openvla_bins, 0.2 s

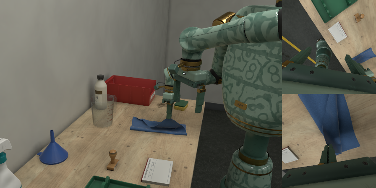R 138 109 1373, -6 98 18, 40 -14 91, 2. L 157 30 950, -3 93 35, -49 -32 81, 110. Camera 1570, 3 -93 -35

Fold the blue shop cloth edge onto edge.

141 121 149 107 144 136 1 128 128 128 128 128 128 255
